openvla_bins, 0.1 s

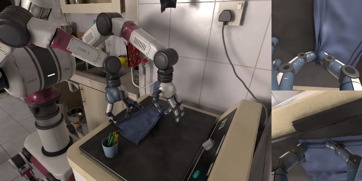R -63 118 740, 16 94 30, 78 -30 54, 32, tips 0 -26 145, 23 100 132, 0 24 146, -23 102 129. L 121 89 750, 3 89 45, -80 -25 55, 0, tips 0 10 144, 23 -77 145, 0 -8 146, -23 -78 145. Camera 459, -3 -89 -46

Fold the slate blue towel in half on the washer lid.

128 128 128 128 128 128 49 128 128 128 128 128 128 128 128 128 128 128 128 128 128 128 128 128 128 0 128 128 128 128 128 128 128 128 128 128 128 128
